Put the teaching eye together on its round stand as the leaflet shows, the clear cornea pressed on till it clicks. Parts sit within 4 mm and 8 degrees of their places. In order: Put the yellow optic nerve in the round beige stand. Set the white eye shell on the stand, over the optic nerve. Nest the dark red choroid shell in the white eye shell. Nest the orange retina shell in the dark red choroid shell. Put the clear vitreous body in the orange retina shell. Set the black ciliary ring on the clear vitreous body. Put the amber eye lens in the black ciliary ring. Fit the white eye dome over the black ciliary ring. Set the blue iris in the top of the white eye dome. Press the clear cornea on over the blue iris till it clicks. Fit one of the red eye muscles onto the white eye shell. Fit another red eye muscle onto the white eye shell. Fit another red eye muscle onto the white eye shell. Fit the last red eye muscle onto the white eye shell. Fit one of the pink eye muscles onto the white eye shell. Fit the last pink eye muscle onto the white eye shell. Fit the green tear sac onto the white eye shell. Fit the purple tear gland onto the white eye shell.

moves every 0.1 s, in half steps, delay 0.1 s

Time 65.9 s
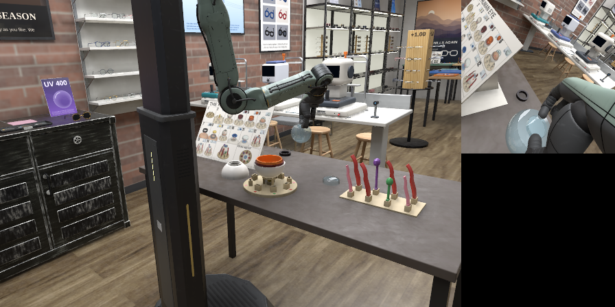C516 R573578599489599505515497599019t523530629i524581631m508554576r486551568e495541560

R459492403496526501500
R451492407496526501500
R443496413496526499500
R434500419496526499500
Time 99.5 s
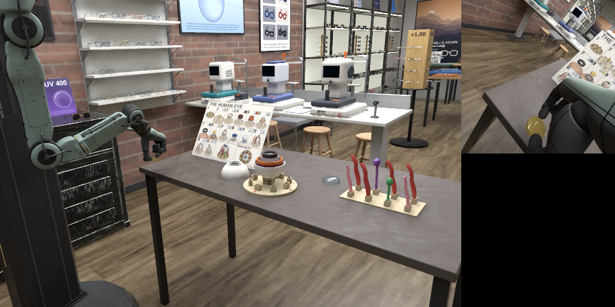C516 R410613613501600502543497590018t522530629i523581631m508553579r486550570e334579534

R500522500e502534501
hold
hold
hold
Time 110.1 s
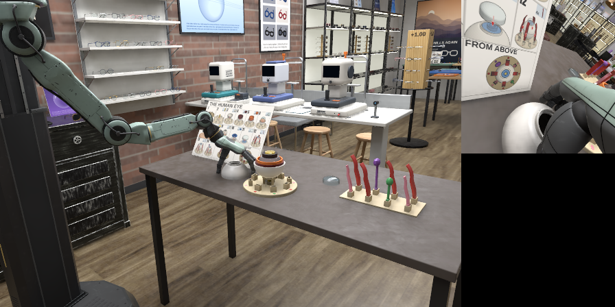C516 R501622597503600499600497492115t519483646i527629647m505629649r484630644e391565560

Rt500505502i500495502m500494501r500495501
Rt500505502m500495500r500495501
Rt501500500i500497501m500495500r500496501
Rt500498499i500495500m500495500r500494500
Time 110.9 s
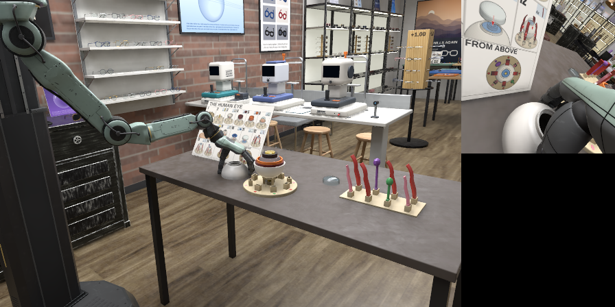C516 R501622597503600499600497492115t519486647i527618650m505621650r484618645e391565560

Rt500521504i500493502m500494500
Ri500489502m500493500
Rm500492500
hold
R500494498i499489502
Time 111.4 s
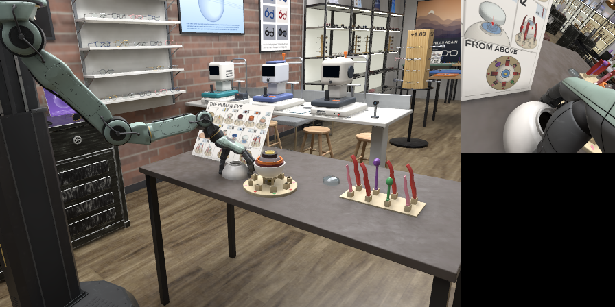C516 R501622597503600499600497492110t520491648i528620650m505620650r484615645e391564560

R500484500
R500458500
R500438500
R500456500
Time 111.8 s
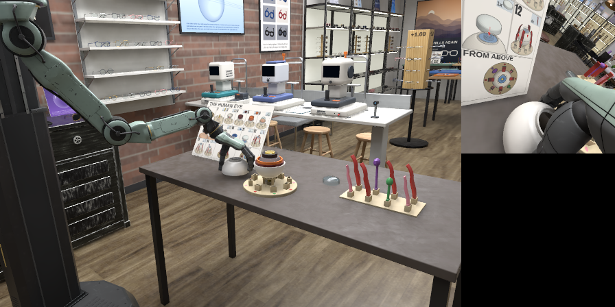C516 R501614597503600500600497492110t520491648i527620650m505620650r484615645e391564560

R500484500
hold
hold
R510478489
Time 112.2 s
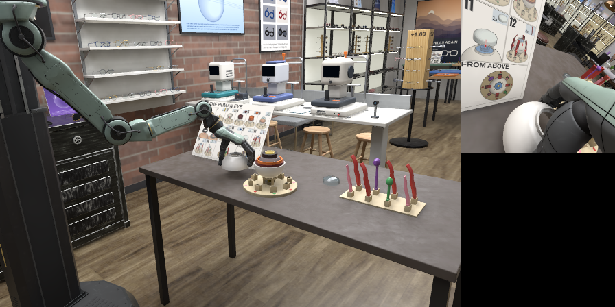C516 R501612597503600499600497492110t520491648i527620650m505620650r484615645e391564560

R522452478
R530432470
R535424467
R543422465
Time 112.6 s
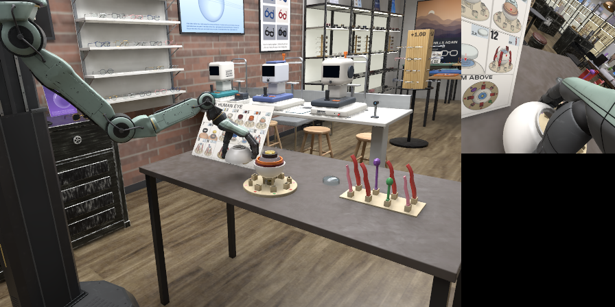C516 R507598591503600500600497492110t520491648i527620650m505620650r484615645e397560559

R547426462
R551432455
R555442446500502502500
R555458438500504500500
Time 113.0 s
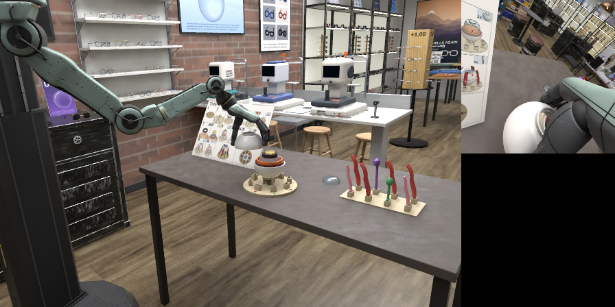C516 R519584581502600500600498491110t520491648i527620650m505620650r484615645e408551556

R555474429502504500500
R554492426502504500500
R550506425501504498500
R535526440501504498500
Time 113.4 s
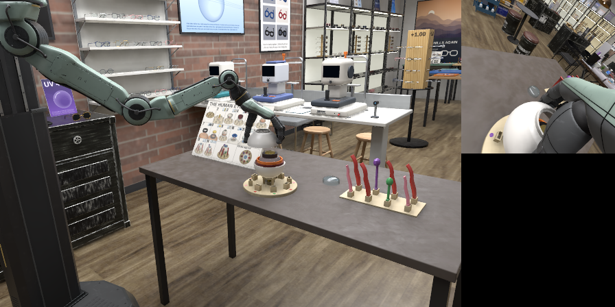C516 R531581565502600501599498488110t520491648i527620650m505620650r484615645e417543549

R521540460501504498500
R510544483
R503540497
R499526502t500516503
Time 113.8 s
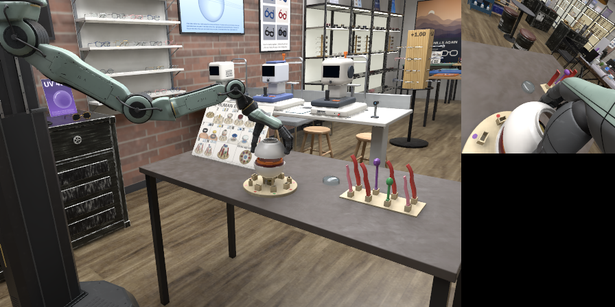C516 R534589560502600502599498487110t520491648i527620650m505620650r484615645e418542547

hold
hold
hold
R498498499
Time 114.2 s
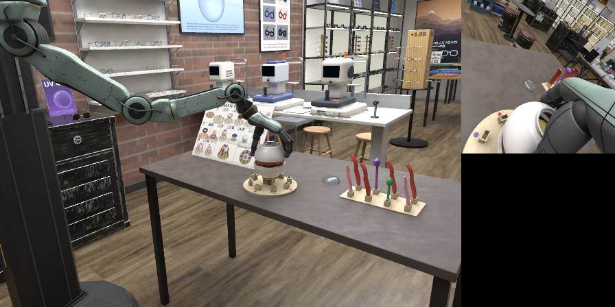C516 R534591560503600501599498486110t520490648i527619650m505620650r484615645e417543547

R497500497
R497508497
R498514499
R500522500
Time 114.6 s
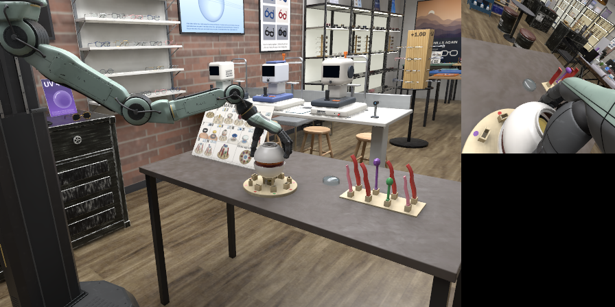C516 R534593559503600501599497486110t520490648i527619650m505620650r484615645e417543546

R500524500
R500514500
hold
hold
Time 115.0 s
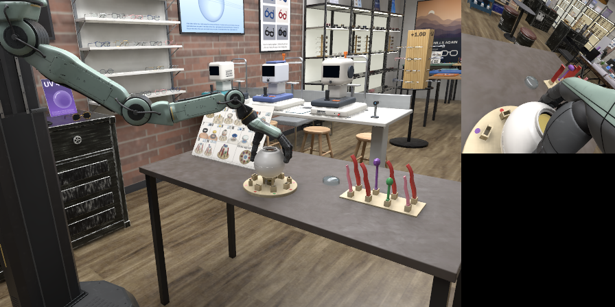C516 R534596559503600501599497486110t520490648i527619650m505620650r484615645e417544546

hold
R500502500t499512503i500492502m501495501
R500502502t500504501i500497501m500498501
Rt501500500i500501500m500501500
Rt501500500r500501500
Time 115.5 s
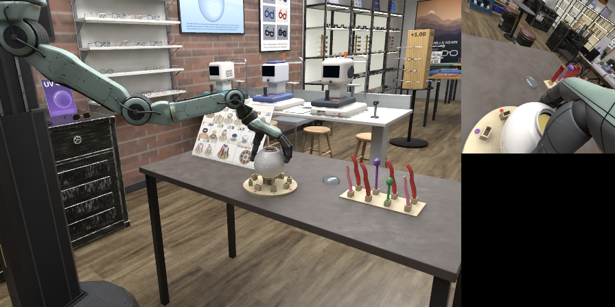C516 R534596560503600501599497486112t519489648i527620650m505620650r484615645e417544546

Rt500499500i500501500m500501500r500502500
R500496500i500501500m500501500
R500482500t500498500i500503500m500503500r500504500
R500462500t500495498i500506498m500507499r500508500
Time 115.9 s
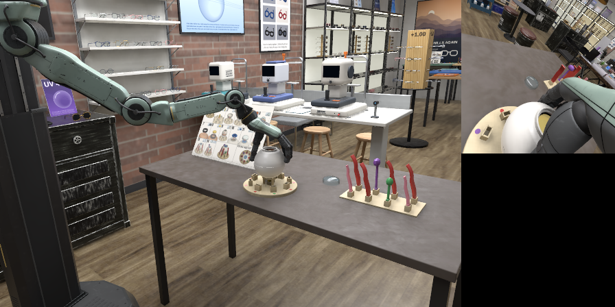C516 R534596560503600501599497486115t520488648i527621650m505622650r484617645e417544546

R500446500t500492496i500509495m500509496r500514497
R500440498500500502500t500492496m500508496r500513496
R500440500i500506497
R500446500t500498499
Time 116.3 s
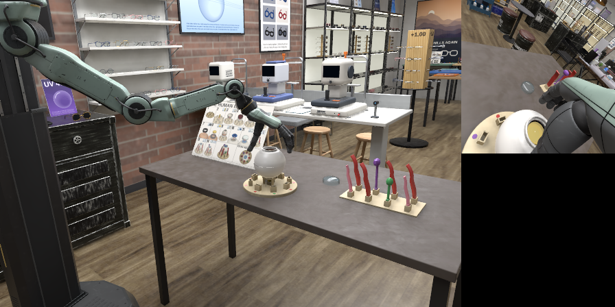C516 R534584559503600502599498486115t520479644i527630646m505632646r484632642e418542547

R500468500
hold
Rt500501500
hold
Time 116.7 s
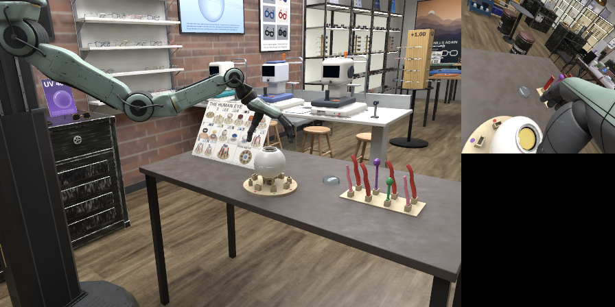C516 R534578559502600502599498486115t520478643i528633645m505633646r484633642e419540547

R500498500
R500498500t500502500i499499500m500492501r500498500
Rt500503502i496496502m500461496r499473503
Rt500505503i494494502m501434475r500436488
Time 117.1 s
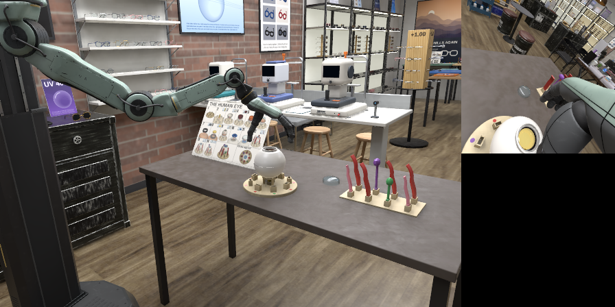C516 R534578559502600502599498486115t520481644i526632646m505618646r484625643e419540547

Rt500506503i494494502m503435449r502423452
Ri496496501m503464456r503448442
Rm502488477
Rm500498490
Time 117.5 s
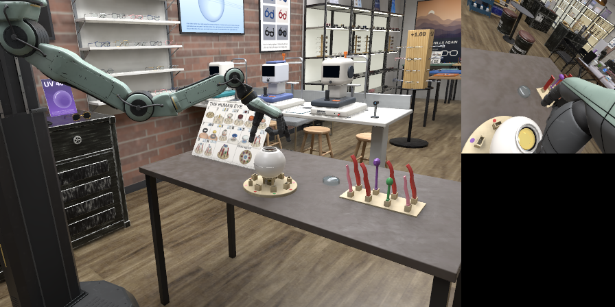C516 R534578559502600502599498486084t520487647i520626648m508554596r486548588e419540547

Rm500499493r501500493
Rr500501495
Rr500501496
B498500497
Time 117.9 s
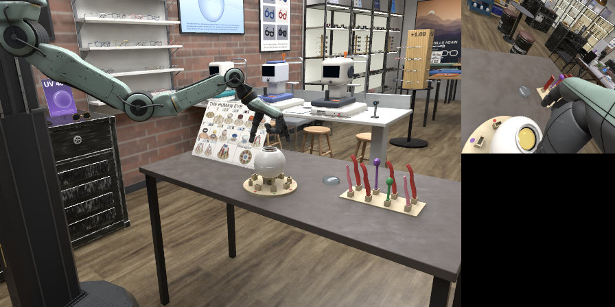C516 R534578559502600502599498486083t520487647i520625648m508553590r486549580e419540547

B495500493
B492500488
B490500483
B487500478
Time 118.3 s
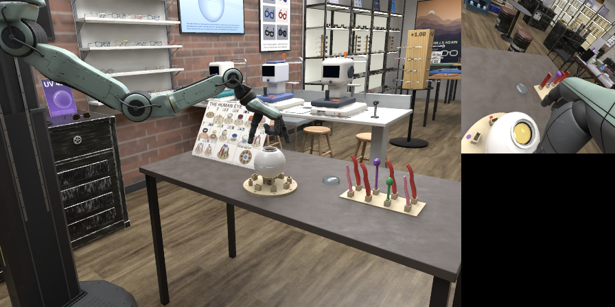C516 R531578554502600501599498483083t520487647i520625648m508553590r486549580e416540545

R500500498 B484500474
B481501470
R498498499 B478501466
B476501463
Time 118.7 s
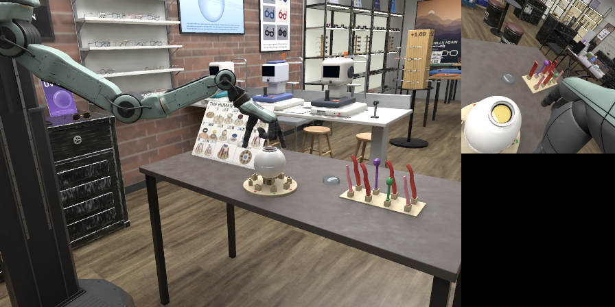C516 R524578538502600501597498474083t520487647i520625648m508553590r486549580e409540540

B474501460
R500500500 B471501455
B469501451
B467502448
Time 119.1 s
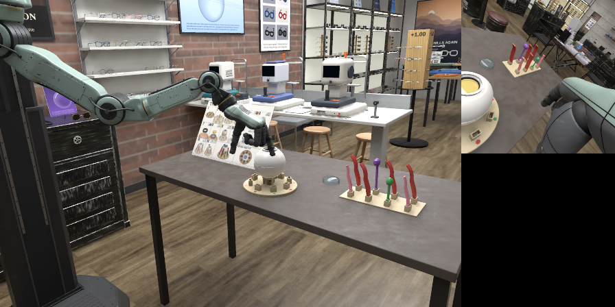C516 R511578516502600501592498461083t520487647i520625648m508553590r486549580e397540534

R498498499 B465502445
B463502444
B462502441
B460502438
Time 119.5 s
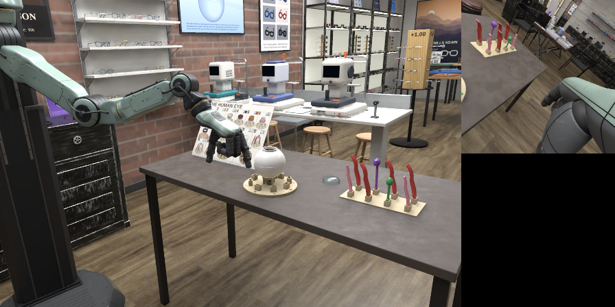C516 R492578495503600501585498447083t520487647i520625648m508553590r486549580e384540530

R500500500 B459502436
B458503435
B457503433
B457503433
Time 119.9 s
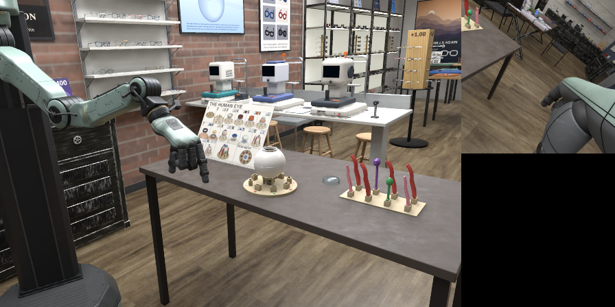C516 R458578468503600500571498429083t520487647i520625648m508553590r486549580e359540528

B456503432
B456503431
B456503431
B456503431
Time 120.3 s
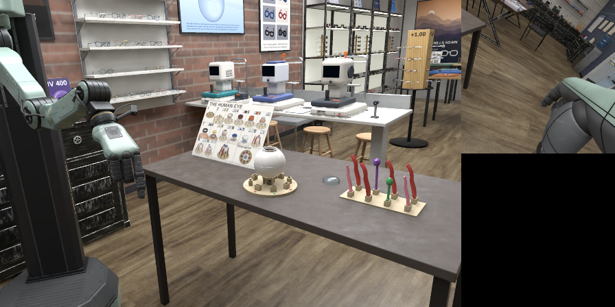C516 R427578453503600500556498417083t520487647i520625648m508553590r486549580e344540529

B455503432
B456503433
B457503433
B458503434
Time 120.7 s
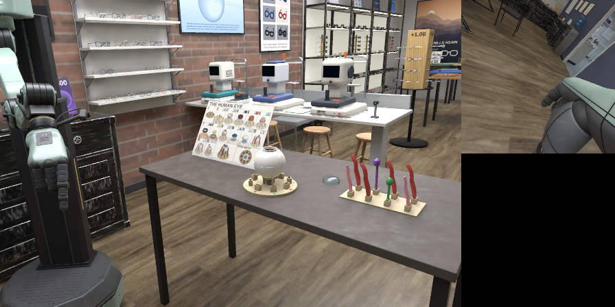C516 R383578443503600499535498406083t520487647i520625648m508553590r486549580e319540538

B459503437
B461503439
B462503441
B463503444
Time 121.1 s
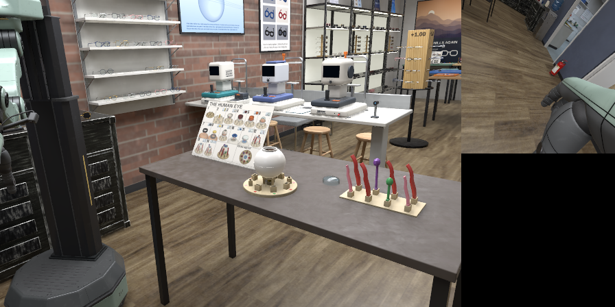C516 R347578442502600499516498401083t520487647i520625648m508553590r486549580e302540548

B465503447
B467502450
B469502454
B471502456
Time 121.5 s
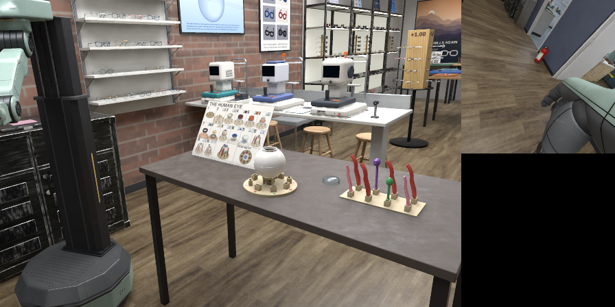C516 R317578447502600498499498400083t520487647i520625648m508553590r486549580e290540559

R502500500 B473502459
B475502464
B478501469
B481501473
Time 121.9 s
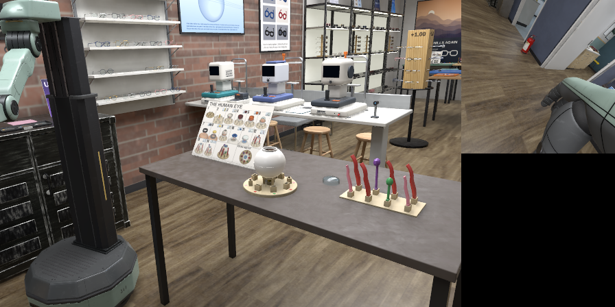C516 R296578454502600498487498401083t520487647i520625648m508553590r486549580e283540568

B484501475
R500502498 B486501479
B489501483
R502500500 B492501487
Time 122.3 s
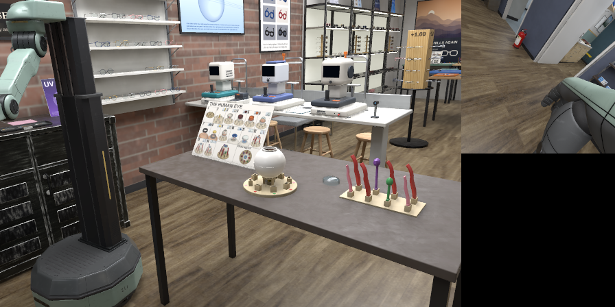C516 R285578459502600498480498402083t520487647i520625648m508553590r486549580e279540574

B495501491
R502500500
B497501497
B490501497
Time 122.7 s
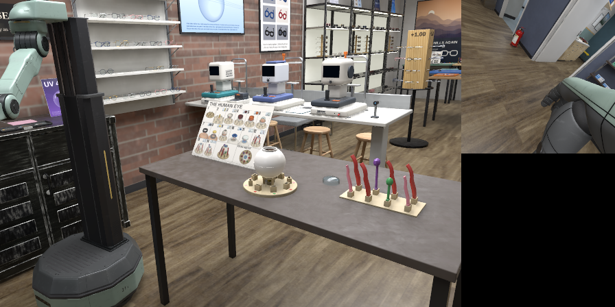C516 R283578460501600498479498402083t520487647i520625648m508553590r486549580e279540575

B480501499
B472501504
B464500509
B457500510
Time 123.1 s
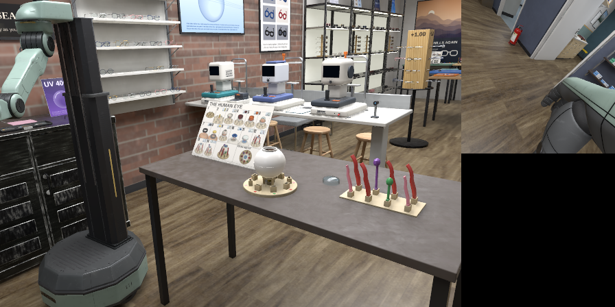C516 R286578470502600498477498403083t520487647i520625648m508553590r486549580e284540585

B451500508
B446499508
B443499508
B441499506
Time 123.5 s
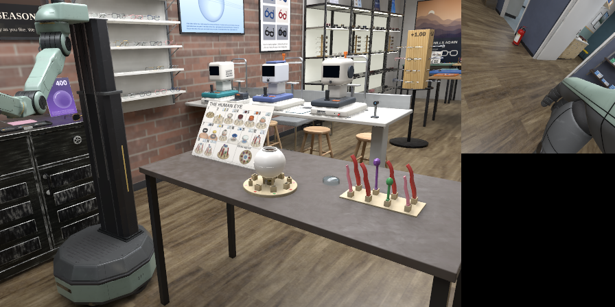C516 R298578487502600498478498402083t520487647i520625648m508553590r486549580e293540599

B440499505
B441498505
B444498504
B448498501
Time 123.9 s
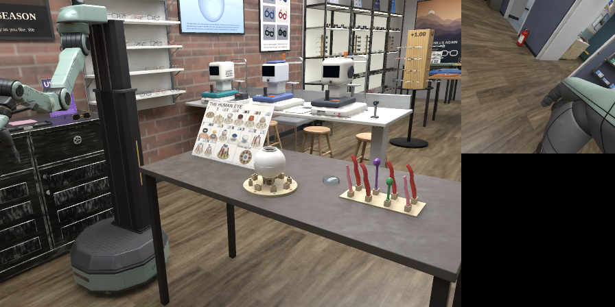C516 R316578512501600498479498402083t520487647i520625648m508553590r486549580e312540627

B454498500
B460499499
B467499498
B475499499
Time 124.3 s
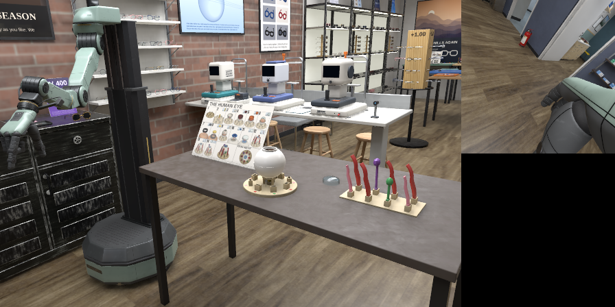C516 R326578527501600498479498402083t520487647i520625648m508553590r486549580e322540642

B485499499
B494499498
hold
hold
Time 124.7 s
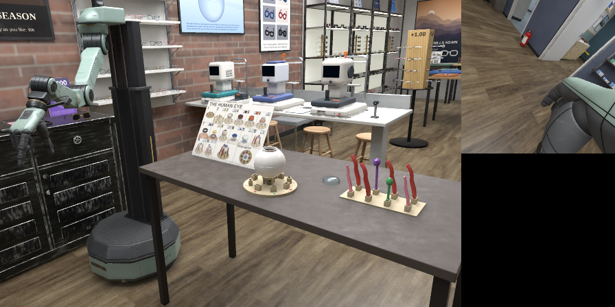C516 R329578531501600498479498402083t520487647i520625648m508553590r486549580e324540646

hold
hold
B500500500
hold
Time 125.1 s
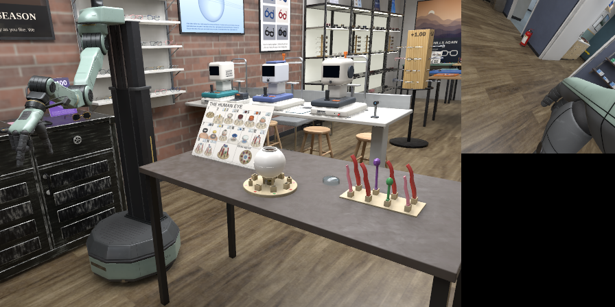C516 R328578531501600498479498402083t520487647i520625648m508553590r486549580e324540646

R505496505t500508501i500491502
R526480523500498500500t500511501i500487502
R550464540500496500500t500513501i500486501
R571456549500494502500t500511500i500489500
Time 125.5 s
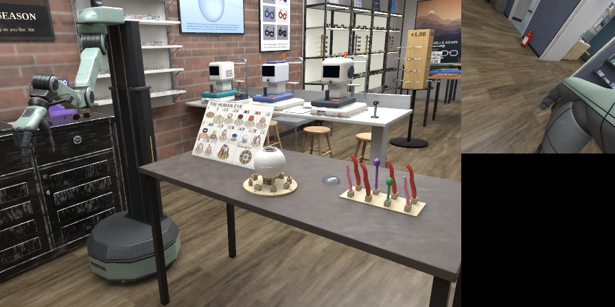C516 R333574535502600497480498402065t520498649i520612650m508553590r486549580e327544648

R582456553500490502500t500511500i500490500
R588460549502488501500t500510499i500490495
R590462549502486501500t500510494i500489489
R591464548502486501500t500511487i501490485
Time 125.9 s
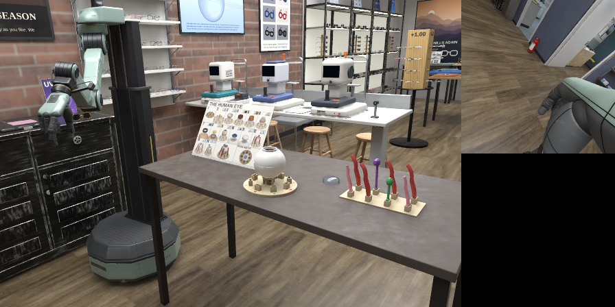C516 R352565546500600497489497401044t520512647i520597644m508553590r486549580e335548653

R593466548502484501500t502511482i502491486
R593468548502482501500t502508487i502492492
R593472548502482501500t501508493i501497497
R595474547502482500500t500504498i500497499
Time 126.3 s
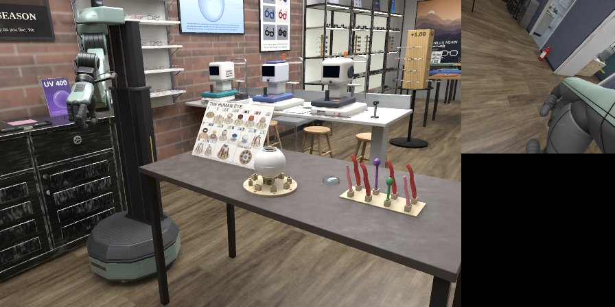C516 R373558557499600497501498400026t522525630i522586631m508553590r486549580e345548656

R593476548502482500500t500501499i500497499
R592478550502482500500
R592478552502482500500t500502500i500498500
R591480555502482500500t500501500i500499500
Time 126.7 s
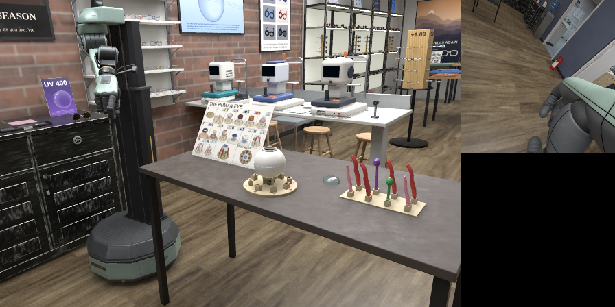C516 R394553569499600498515498401023t522526629i523584630m508553590r486549580e354548659

R589480555500482498500t501506499i501495499m500500498r500500498
R587480558501482498500t500502500i500499500m501500500r500499500
R588482560501482498500t500502499i500498499r500499500
R588482561501482498500t500499501i500502501m500500501r500500501
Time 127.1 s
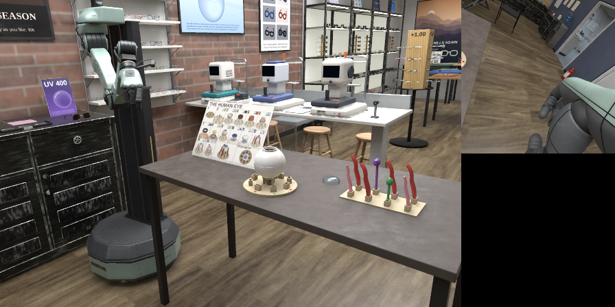C516 R414548581501600498529498404018t522530628i523581630m508553589r487548579e364547664

R585486564501484498500i500502501
R583488565501484498500
R581490567501484498500
R582490569501484498500
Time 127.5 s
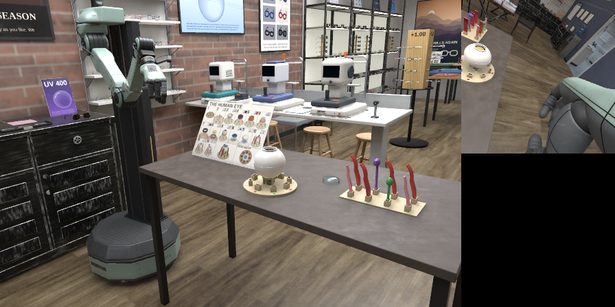C516 R433546596502600499540498408019t522529629i523583631m508553589r486548580e372546670

R580490572503484497500
R577492574503484497500
R575494575501484498500
R574494577501484498500
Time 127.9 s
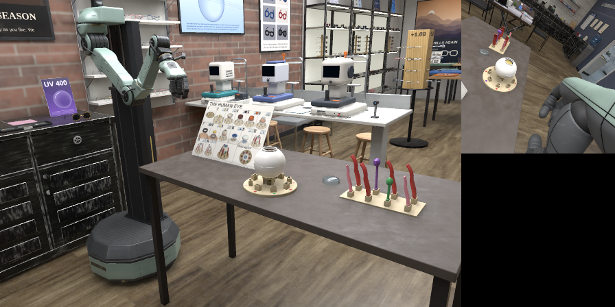C516 R448544611503600500550499413020t522529629i523583631m508553589r486548580e379545675

R572494580503484495500
R571496582503486495500
R567500583501486498500
R563502586501486498500
